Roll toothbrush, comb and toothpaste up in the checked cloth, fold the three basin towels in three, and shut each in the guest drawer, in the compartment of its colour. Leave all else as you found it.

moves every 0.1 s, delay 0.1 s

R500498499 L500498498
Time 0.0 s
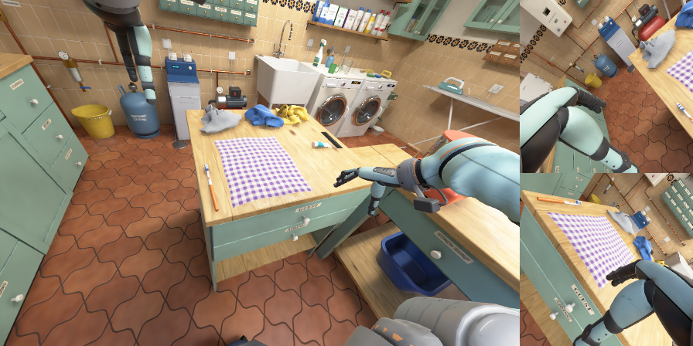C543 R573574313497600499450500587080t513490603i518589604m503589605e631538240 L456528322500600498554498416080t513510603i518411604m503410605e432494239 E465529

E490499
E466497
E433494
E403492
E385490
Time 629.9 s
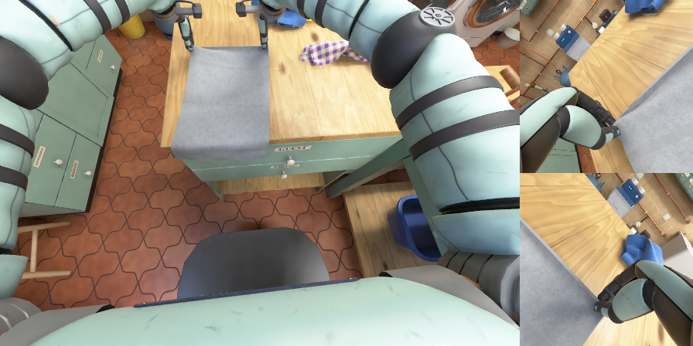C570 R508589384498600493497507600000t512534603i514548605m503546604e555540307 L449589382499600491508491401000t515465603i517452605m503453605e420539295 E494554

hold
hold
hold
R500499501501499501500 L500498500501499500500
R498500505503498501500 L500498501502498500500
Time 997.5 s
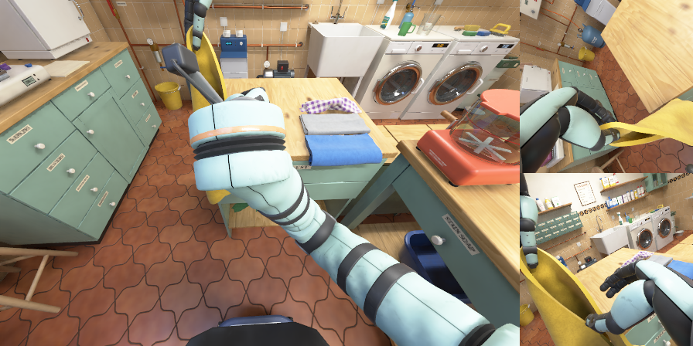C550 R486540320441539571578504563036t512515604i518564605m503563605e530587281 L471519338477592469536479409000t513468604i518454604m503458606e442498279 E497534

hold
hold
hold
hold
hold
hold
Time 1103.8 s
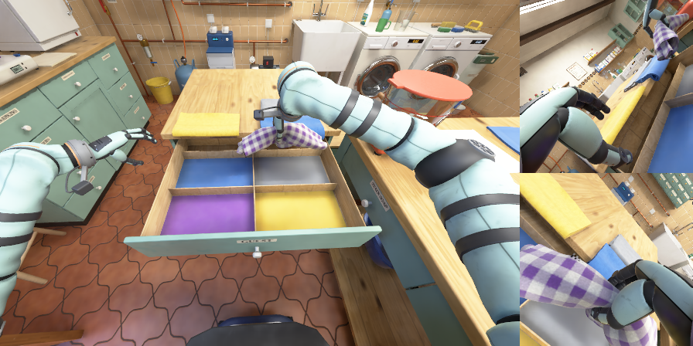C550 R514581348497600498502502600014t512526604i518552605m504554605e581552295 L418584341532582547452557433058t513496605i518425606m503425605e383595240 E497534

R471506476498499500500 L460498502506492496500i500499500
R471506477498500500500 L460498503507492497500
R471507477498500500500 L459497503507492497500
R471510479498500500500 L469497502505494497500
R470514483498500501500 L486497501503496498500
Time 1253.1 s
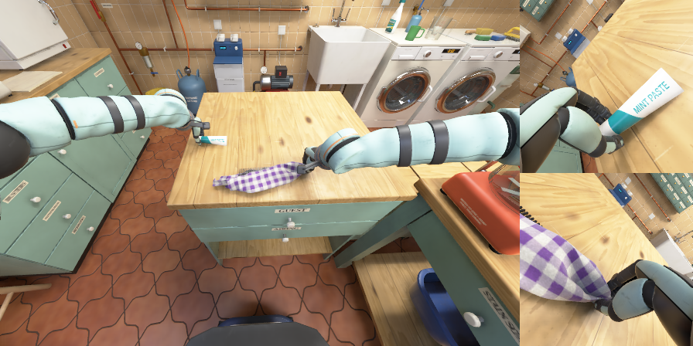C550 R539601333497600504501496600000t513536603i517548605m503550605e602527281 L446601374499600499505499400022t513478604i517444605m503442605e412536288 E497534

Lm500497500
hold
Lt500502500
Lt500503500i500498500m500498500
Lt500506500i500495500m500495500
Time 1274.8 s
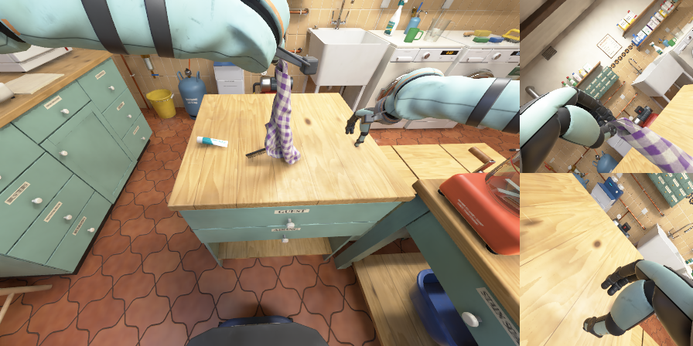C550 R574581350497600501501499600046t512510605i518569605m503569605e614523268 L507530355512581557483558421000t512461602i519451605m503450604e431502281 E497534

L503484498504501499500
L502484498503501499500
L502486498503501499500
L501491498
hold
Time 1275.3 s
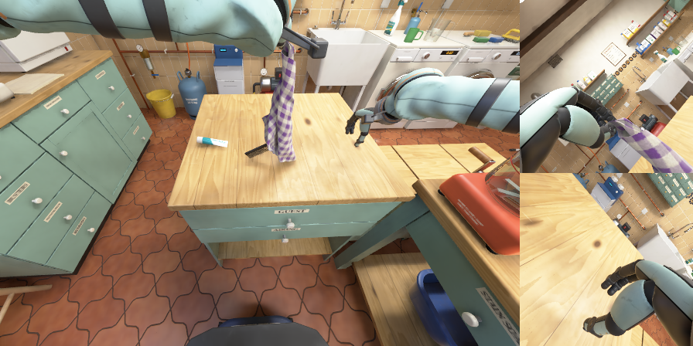C550 R574581350497600501501499600046t512510605i518569605m503569605e614523268 L510523355514578562482563425000t512460601i519451605m503450604e432501281 E497534

hold
hold
hold
hold
hold
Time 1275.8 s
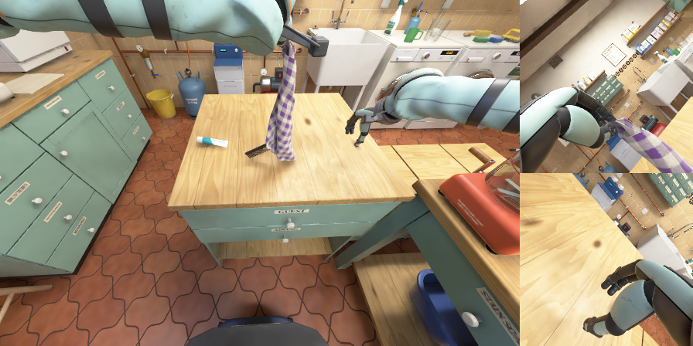C550 R574581350497600501501499600046t512510605i518569605m503569605e614523268 L510523355514577562482563425000t512460602i519451605m503450604e432501280 E497534

hold
hold
hold
hold
hold
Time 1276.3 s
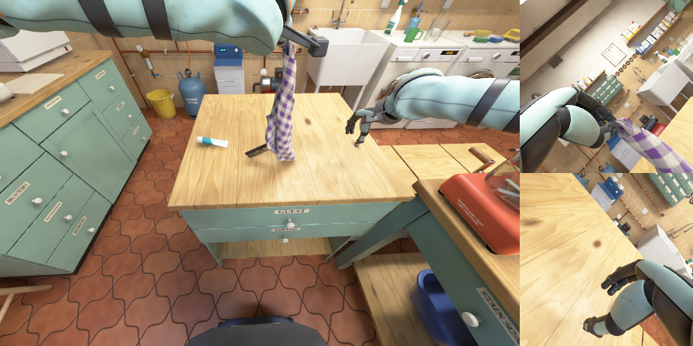C550 R574581350497600501501499600046t512510605i518569605m503569605e614523268 L510523355514577562482563425000t512460602i519451605m503450604e432501280 E497534

hold
hold
hold
R488499494503496501500
R477499490507492501500t500499500i500501500m500501500
R474500489508491501500
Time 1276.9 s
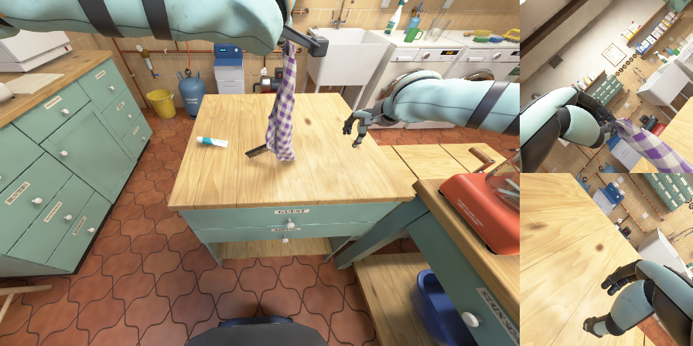C550 R570582349496600504497496600046t512510605i518569605m503569605e614523267 L510523355514577562482563425000t512460602i519451605m503450604e432501280 E497534

R475501489508491502500
R475502490508491503500
R475502491508491502500t500499500i500501500m500501500
R474502490507491502500e498503504
R472501488507491502500
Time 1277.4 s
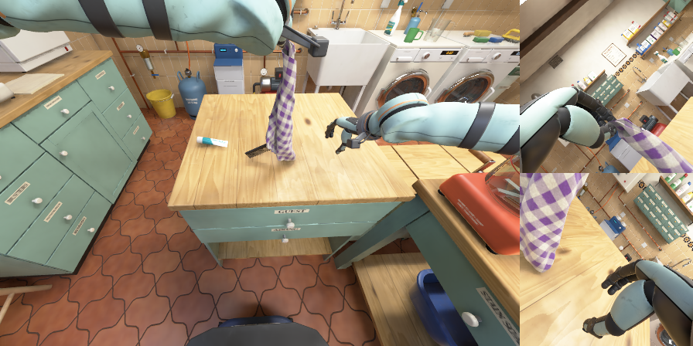C550 R557584345491598519480480596048t512509605i518570605m503570605e616526267 L510523355514577562482563425000t512460602i519451605m503450604e432501281 E497534

R473500488508491502500
R476499489508492502500 L499498498
R485498493504495502500
R495498497501498501500
hold
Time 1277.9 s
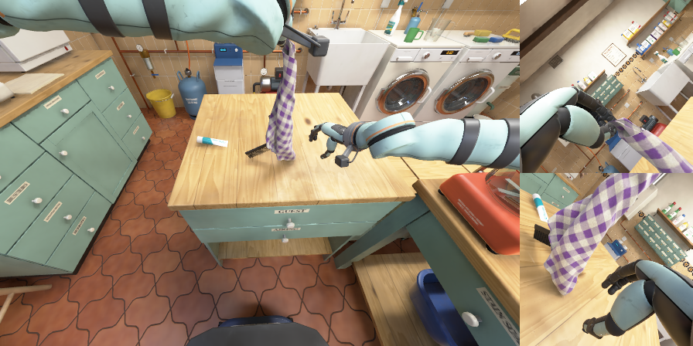C550 R546584341485595528469469590049t512509605i518570605m503570605e616528268 L510523355514577562482563425000t512460602i519451605m503450604e432500280 E497534

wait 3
R499499499
hold
R500499499
hold
R499498499
hold
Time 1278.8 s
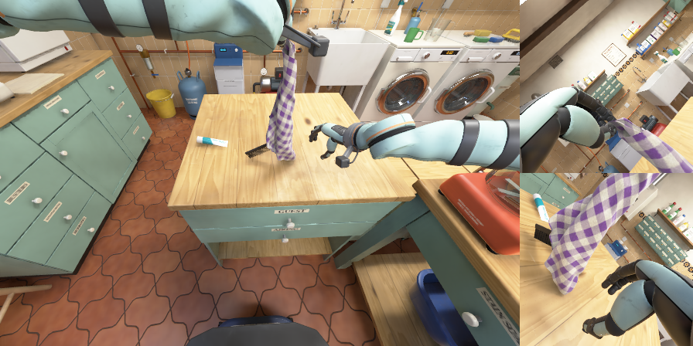C550 R546585341485595528469469590049t512509605i518570605m503570605e616528268 L510523355514577562482563425000t512460602i519451605m503450604e432500280 E497534

L500496499
L501492499501501500500
L502489500502501500500
L502488500502501499500
L503488499502501499500e505497499
L503488499503500499500
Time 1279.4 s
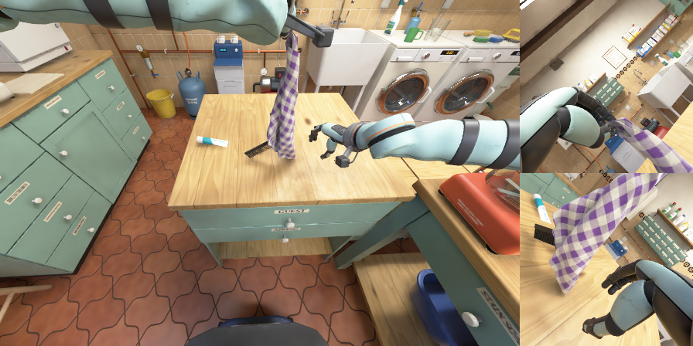C550 R546584341485595528469469590049t512509605i518570605m503570605e616528268 L511519355515576563481565426000t512460602i519451605m503450604e433500280 E497534

L503488499
L503489500502501500500
L503489500502501500500
L502489500502501499500
L501489500502501499500
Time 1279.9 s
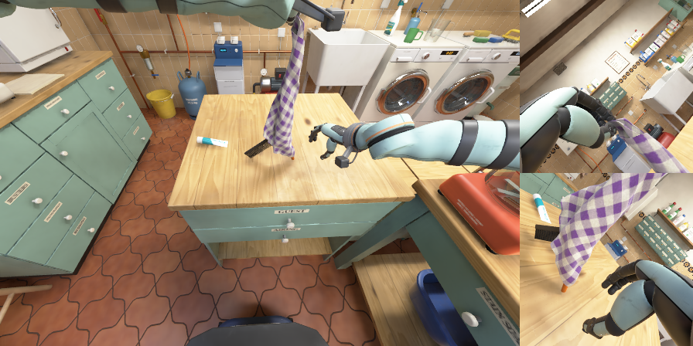C550 R546585341485595528469469590049t512509605i518570605m503570605e616529268 L513514356516574566481568429000t512460601i519451605m503450604e435498279 E497534

L502488500502501499500
L502490500502501499500
hold
Lt503485493
hold
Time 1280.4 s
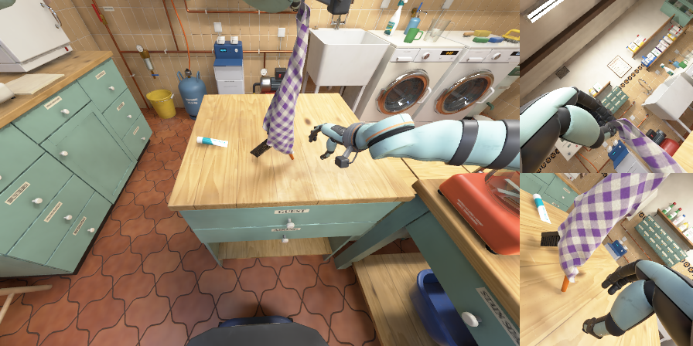C550 R546585341485595528469469590049t512509605i518570605m503570605e616529268 L515509357518572567481570431000t512460601i519451605m503450604e436498279 E497534

hold
Lm501506498
hold
hold
hold
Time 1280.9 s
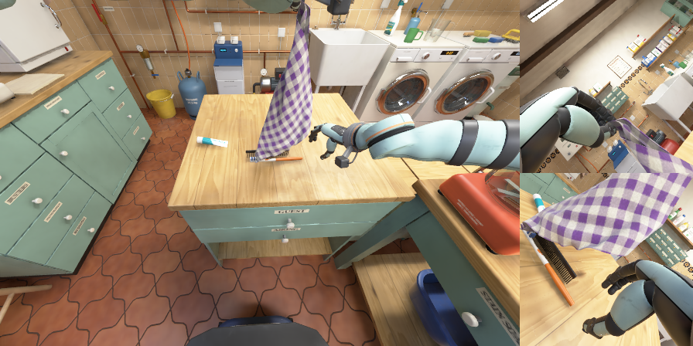C550 R546585341485595528469469590049t512509605i518570605m503570605e616529268 L515510357518572568481570431000t512460602i519451605m504450604e436498279 E497534

Lt503485492
hold
hold
hold
hold
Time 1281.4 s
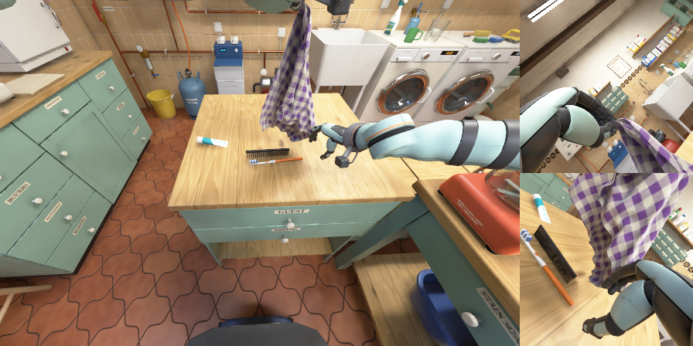C550 R546585341485595528469469590049t512509605i518570605m503570605e616529268 L515510357518572567481570431000t512460602i519451605m504450604e436498279 E497534

hold
hold
hold
hold
hold
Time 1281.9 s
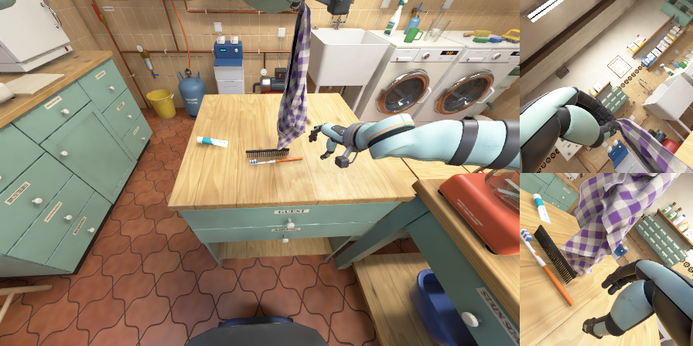C550 R546585341485595528469469590049t512509605i518570605m503570605e616529268 L515510357518572567481570431000t512460602i519451605m504450604e436498279 E497534

hold
hold
hold
hold
hold
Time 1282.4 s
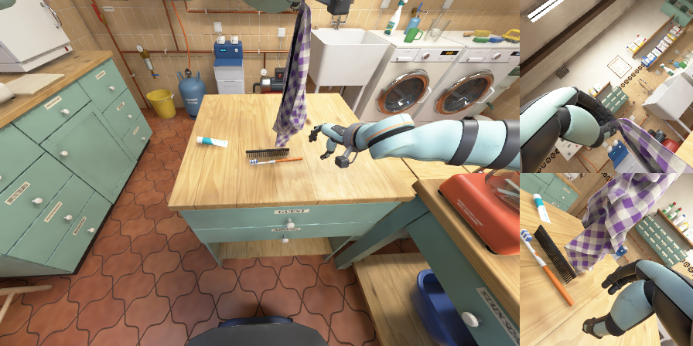C550 R546585341485595528469469590049t512509605i518570605m503570605e616529268 L515510357518572567481570431000t512460602i519451605m504450604e436498279 E497534

hold
hold
hold
hold
hold
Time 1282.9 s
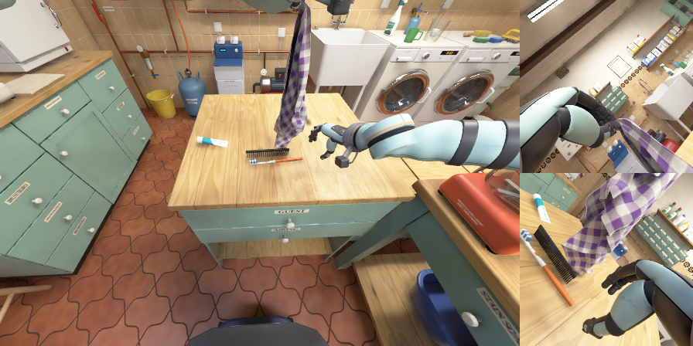C550 R546585341485595528469469590049t512509605i518570605m503570605e616529268 L515510357518572567481570431000t512460602i519451605m504450604e436498279 E497534

hold
hold
hold
hold
hold
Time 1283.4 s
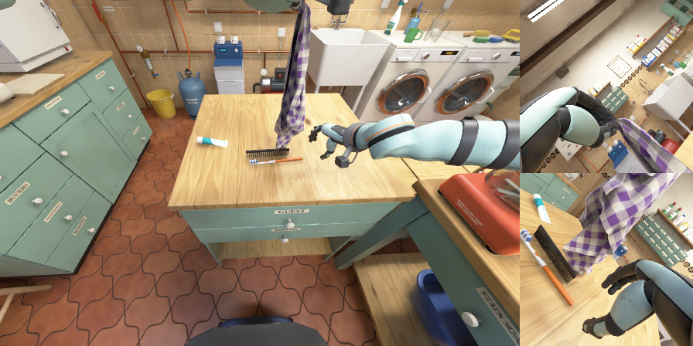C550 R546585341485595528469469590049t512509605i518570605m503570605e616529268 L515510357518572567481570431000t512460602i519451605m504450604e436498279 E497534

hold
hold
hold
hold
hold
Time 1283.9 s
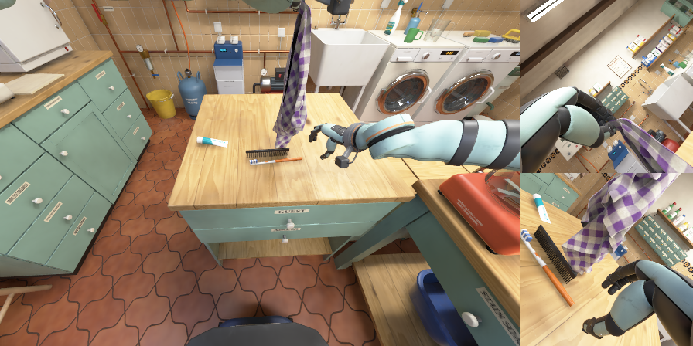C550 R546585341485595528469469590049t512509605i518570605m503570605e616529268 L515510357518572567481570431000t512460602i519451605m504450604e436498279 E497534

hold
hold
hold
hold
hold
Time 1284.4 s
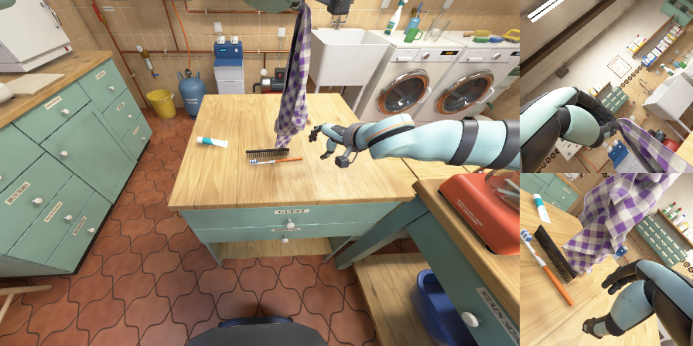C550 R546585341485595528469469590049t512509605i518570605m503570605e616529268 L515510357518572567481570431000t512460602i519451605m504450604e436498279 E497534

hold
hold
hold
hold
hold
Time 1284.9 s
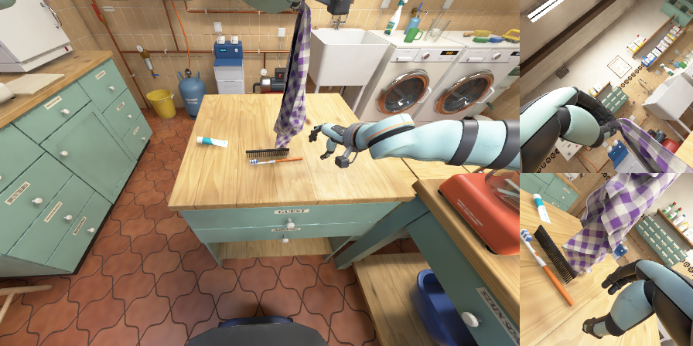C550 R546585341485595528469469590049t512509605i518570605m503570605e616529268 L515510357518572567481570431000t512460602i519451605m504450604e436498279 E497534

hold
hold
hold
hold
hold
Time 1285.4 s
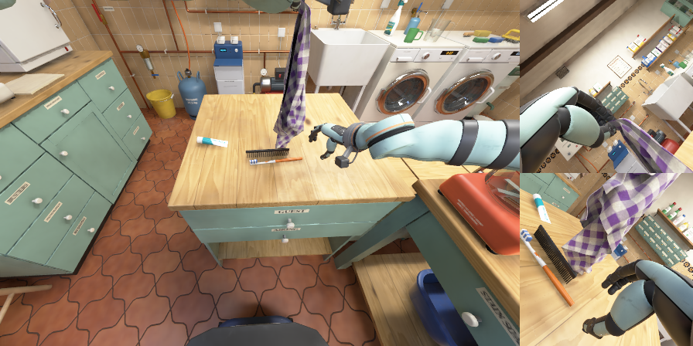C550 R546585341485595528469469590049t512509605i518570605m503570605e616529268 L515510357518572567481570431000t512460602i519451605m504450604e436498279 E497534

hold
hold
hold
hold
hold
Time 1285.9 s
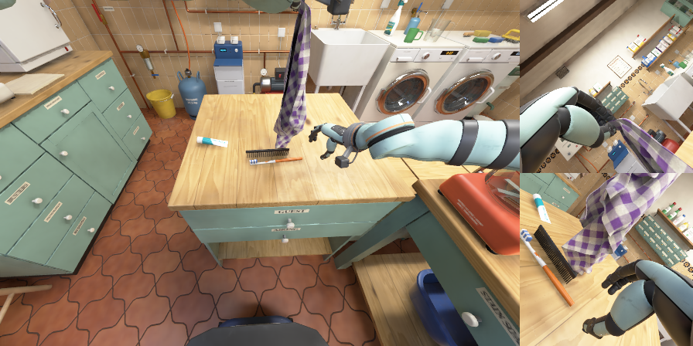C550 R546585341485595528469469590049t512509605i518570605m503570605e616529268 L515510357518572567481570431000t512460602i519451605m504450604e436498279 E497534

hold
hold
hold
hold
R499498499 L498491500
R498498500 L497484502
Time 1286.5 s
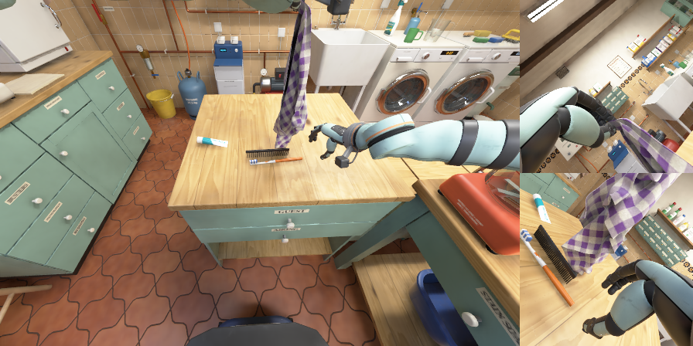C550 R546585341485595528469469590049t512509605i518570605m503570605e616529268 L515509357518572567481570431000t512460602i519451605m504450604e436498279 E497534

R497497500 L497483502
R497496500 L497484501
L498485500
R497497500t500501500i500499500 L497485500
R495497500499502499500m500499500 L488490496500499500500e495496495
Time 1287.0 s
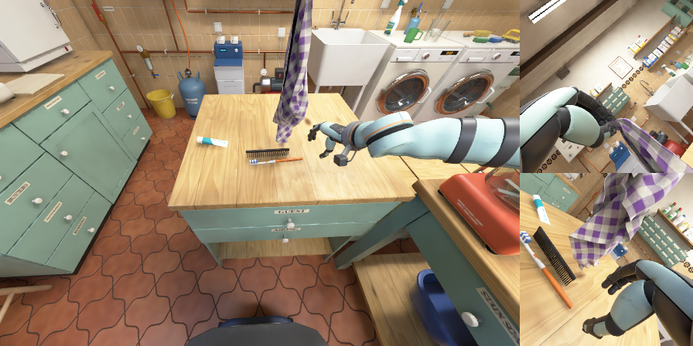C550 R545584342485595528469469590049t512509605i518570605m503570605e615528269 L514501358518572567481570431000t512460602i519451605m504450604e437497278 E497534

R492497501497503499500t500502500i500498500m500498500 L478495492500498500500e485495493
R490498502497504499500t501504500i500497500m500499500 L473497492501497500500
R491498503497504499500t500502500i500498500m500498500 L473496491
R492499502497503499500t500503500i500498500e488495511 L474497490500498500500
R492499502496504498500t500508499i500495500m500497500 L475495488499497500500
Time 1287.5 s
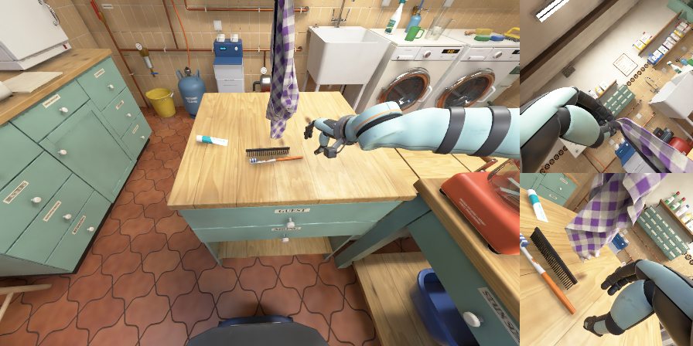C550 R541583343488597523474474593044t513511605i518567605m503569605e612527272 L502498355516571569483570431000t512460602i519451605m504450604e428493274 E497534

R492499502496504498500t500499500i500500501m501500500 L476495489499497500500
R491500502497504499500t500505500i500496500m500498500 L476497491
R491499503497504499500t500499500i500499500m500498500 L476497492500498501500
R491499503497503499500t500503500i500497499m500499500 L476498492500497500500
R492499503497503499500t501508499i500494499m500497500 L476497490500497500500
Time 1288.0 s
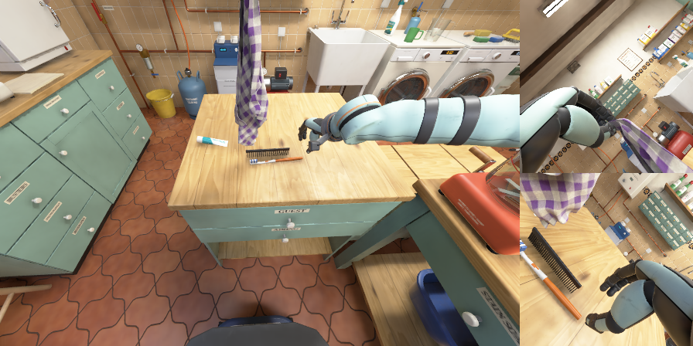C550 R537584345492598517480482596037t513516604i518564605m503566605e605525278 L489497350512571569486570430000t512460602i519451605m504450604e417493270 E497534

R491499503497504499500t500501500i500498500m500496500 L476496489
R487500503497504499500t500503500i500498500m500498500 L476496490499498500500
R484502503497504499500t500498500i500501500m500499500 L476498491499497500500e486500489
R482503503496504499500t500501500i500499500 L478499491500497500500
R482503503496503499500t500499500m500498500 L479499491500497500500
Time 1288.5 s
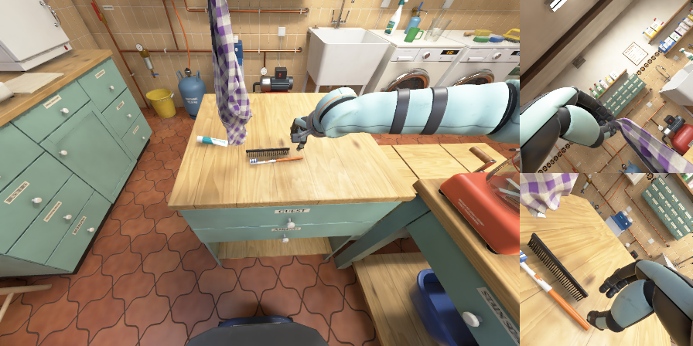C550 R530585347495599511487489599030t513519604i518561605m504563605e598524284 L475496346509571569490570429000t512460602i519451605m504450604e407493263 E497534

R482502504497503499500t500502500m500499500 L480498491500497500500
R482502504497504500500t500507499i500496500m500498500 L480497490500497500500
R482501503497504500500t500499500i500501500m500500501 L479497490500497500500
R481501503497503499500t500504500i500498500m500498500 L479497490499497500500
R481502505497503499500t500498500i500501500 L479498490499497500500
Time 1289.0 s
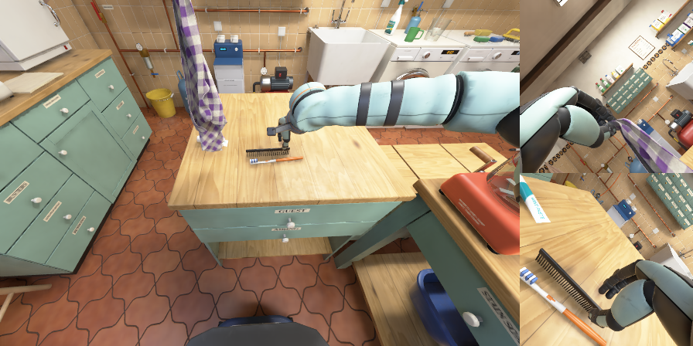C550 R520587350496600504494496600026t513522604i518559605m504562605e586524290 L464496341506571570494570429000t512460602i519451605m504450604e398495258 E497534

R483502506498503500500t500502500i500498500 L481500492500498501500
R490500503499502500500t500498500i500500501m500498500 L489500495
L497499497500499500500
Ri500501500
hold
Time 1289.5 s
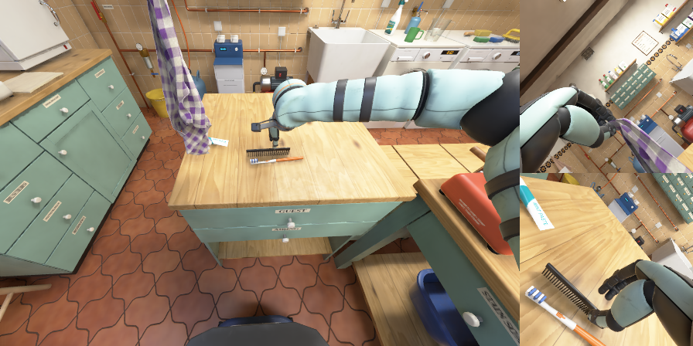C550 R514588352497600500497500600025t513521604i518559606m504559605e578525293 L457496338504571570496570429000t512460602i519451605m504450604e393497253 E497534

hold
hold
hold
hold
R501498499
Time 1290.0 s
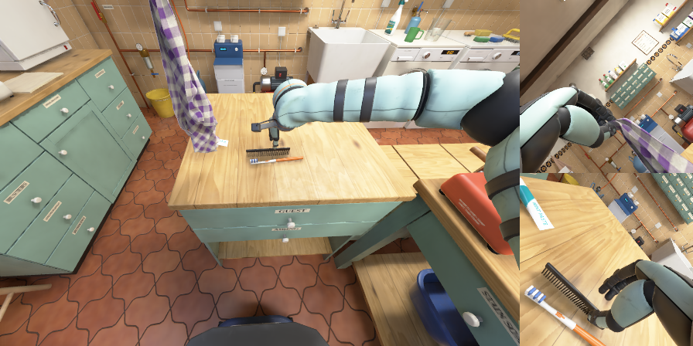C550 R514588352497600501497499600026t513520604i518559605m504559605e578525293 L457496338503571570496570429000t512460602i519451605m504450604e393497253 E497534

hold
hold
hold
hold
hold
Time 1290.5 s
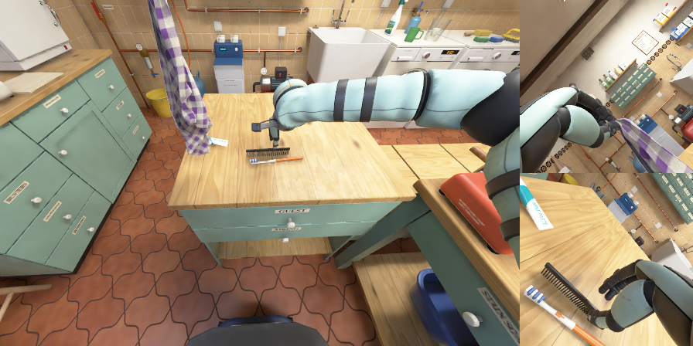C550 R514587352497600501497499600026t513520604i518559605m504559605e578525293 L457496338503571570496570429000t512460602i519451605m504450604e393497254 E497534

hold
hold
hold
hold
hold
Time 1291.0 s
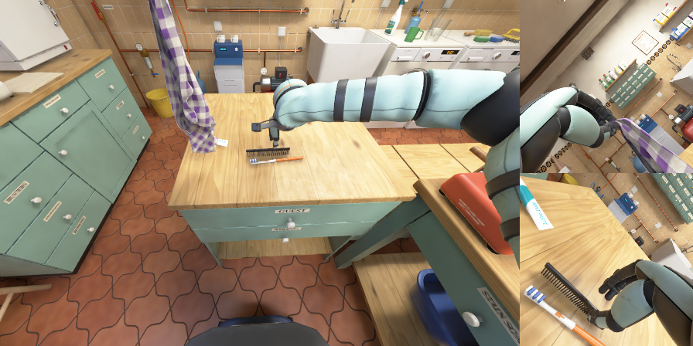C550 R514587352497600501497499600026t513520604i518559605m504559605e578525293 L457496338503571570496570429000t512460602i519451605m504450604e393497254 E497534

hold
hold
hold
hold
R501499499
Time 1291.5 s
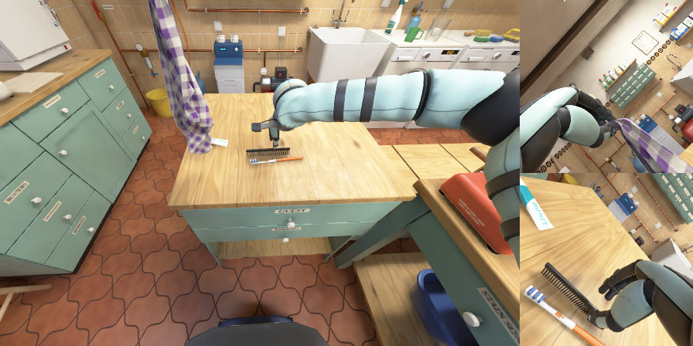C550 R514587352497600501497499600026t513520604i518559605m504559605e578525293 L457496338503571570496570429000t512460602i519451605m504450604e393497254 E497534

hold
hold
hold
hold
hold
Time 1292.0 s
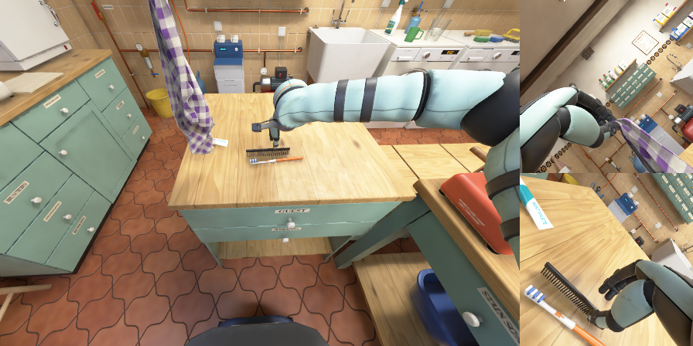C550 R514588352497600501497499600026t513520604i518559605m504559605e578525293 L457496338503571570496570429000t512460602i519451605m504450604e393497253 E497534

hold
hold
hold
hold
hold
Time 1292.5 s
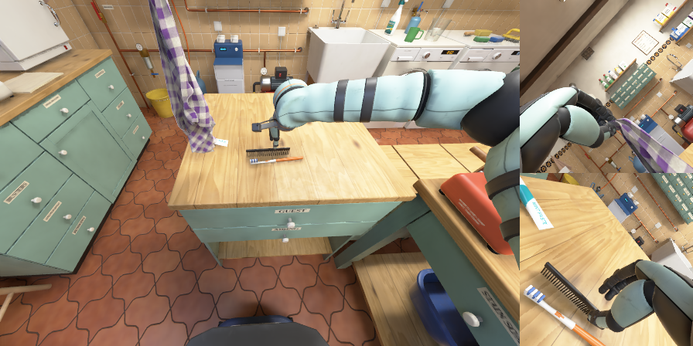C550 R514588352497600501497499600026t513520604i518559605m504559605e578525293 L457496338503571570496570429000t512460602i519451605m504450604e393497253 E497534

hold
hold
hold
hold
hold
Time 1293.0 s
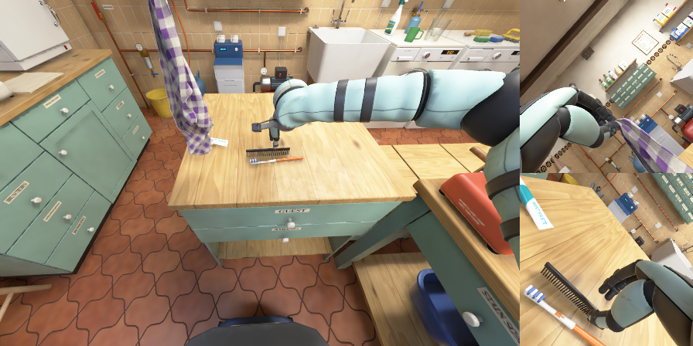C550 R514588352497600501497499600026t513520604i518559605m504559605e578525293 L457496338503571570496570429000t512460602i519451605m504450604e393497254 E497534

hold
hold
hold
hold
hold
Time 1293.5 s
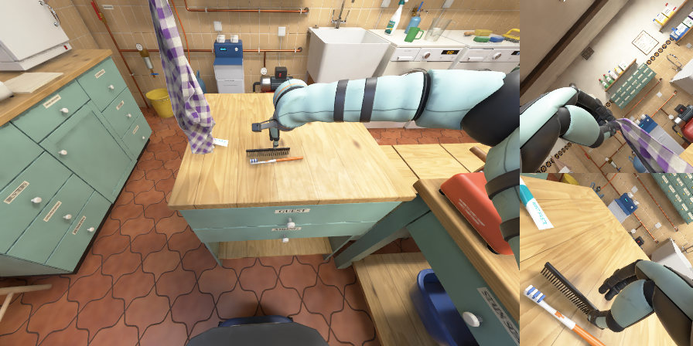C550 R514588352497600501497499600026t513520604i518559605m504559605e578525293 L457496338503571570496570429000t512460602i519451605m504450604e393497254 E497534

hold
hold
R498503500
R496508501e492504503
R496509502
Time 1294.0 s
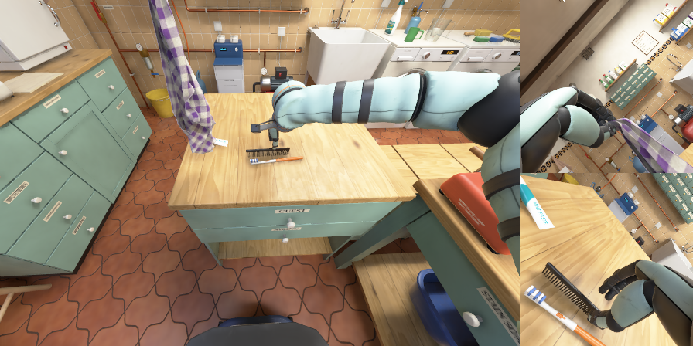C550 R513589352497600500497499600026t513520604i518559605m504559605e577526294 L457496338503571570496570429000t512460602i519451605m504450604e393497254 E497534

R496508502
R496508501
R496508501
R498507500
R500506499
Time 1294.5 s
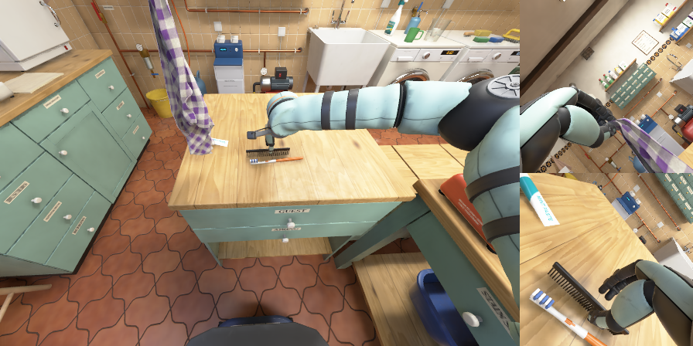C550 R511595354497600500497500600026t513520604i518559605m504559605e574529295 L457497338503571570496570429000t512460602i519451605m504450604e393497254 E497534

R501505499
R501505499
R501503499
hold
hold
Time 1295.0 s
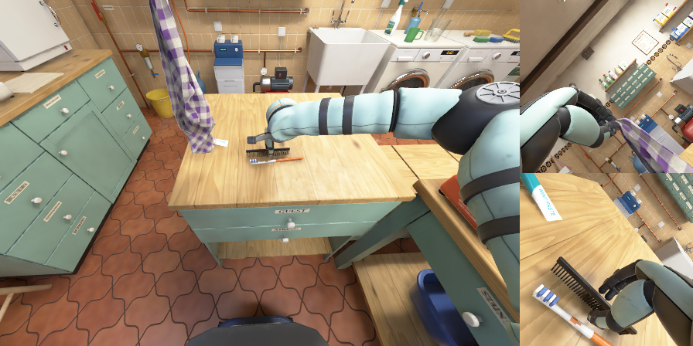C550 R511598354497600501497499600026t513520604i518559605m504559605e574531296 L457497338503571570496570429000t512460602i519451605m504450604e393497254 E497534

hold
Rt500504500i500495500m500495500
hold
Ri500495500m500495500
Rt500504500i500495500m500495500
Ri500495500m500495500
Rt500503500i500495500m500495500
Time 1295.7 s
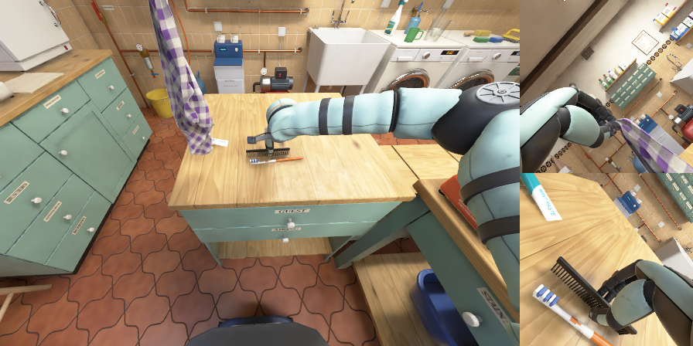C550 R511598354497600501497499600016t513524604i518553605m504553605e574531296 L457497339503571570496570429000t512460602i519451605m504450604e393497254 E497534

Rt500503500i500495500m500495500
Rt500503500i500495500m500495500
Rt500504500i500495500m500495500
Rt499504500i500494500m500495500
hold
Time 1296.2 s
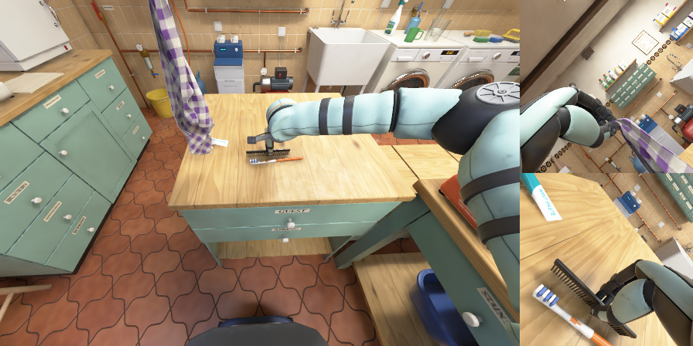C550 R511598354497600501497499600005t513528604i518546606m504546606e574531296 L457497338503571570496570429000t512460602i519451605m504450604e393497254 E497534

Rt500503499i500497499m500498499
Rt501510497i499494497m500497498
Rt502516494i499491496m500496497
Rt502517494i499493496m500496497
Rt502519493i499491496m500494497
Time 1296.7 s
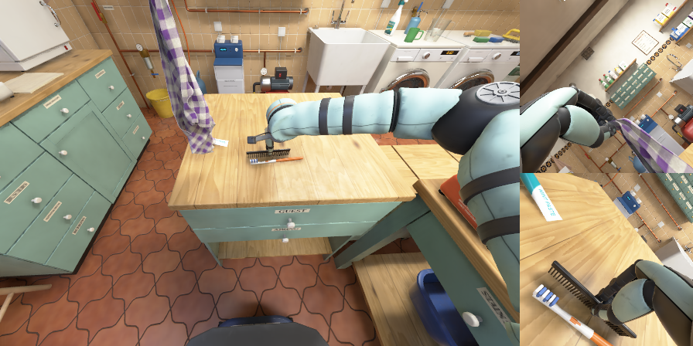C550 R511598354497600501497499600001t513529605i518542605m503543605e574531296 L457497339503571570496570429000t512460602i519451605m504450604e393497254 E497534

hold
hold
R500494499
R500489499
R500487499
